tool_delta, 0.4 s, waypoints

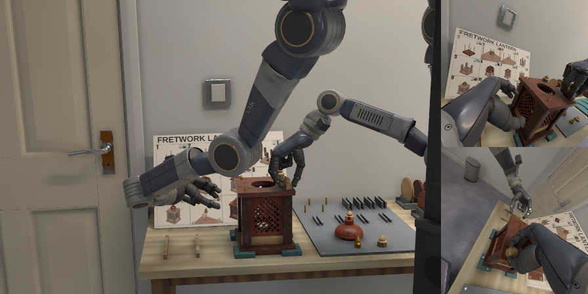R 166 394 1360, 0 100 -1, -99 0 12, 18, tips 14 30 124, 24 63 126, 6 62 125, -10 40 58, -21 40 53. L -26 437 1368, 86 49 14, 3 22 -98, 51, tips 15 -14 125, 24 -80 126, 6 -80 126, -10 -40 66, -21 -39 59. Base. Camera 581, -1 21 98, 100 3 0

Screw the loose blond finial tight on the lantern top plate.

R500501499500500575485t503520494i498489497m500491496r499501499l500501498 L500500500500500500501t500500500i500500500m500500500r500500500l500500500 B500500500
